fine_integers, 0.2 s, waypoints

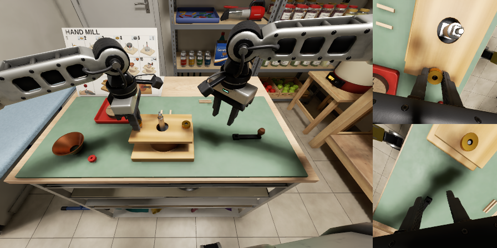R 405 -163 154, 0 0 -100, 80 61 0, 44. L 441 102 126, 0 0 -100, -100 7 0, 25. Base. Head -8 49. Camera 117 -11 472, 65 -9 -76, -14 -99 0
40464,-16345,15437,13937,28114,23,4372,44110,10222,12563,-21437,22943,-11,2511,0,0,0,-1388,8574

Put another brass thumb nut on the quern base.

40475,-16346,15429,13937,28116,21,4372,44097,10212,12493,-15131,27516,-17,1723,1,1,0,-1378,8572
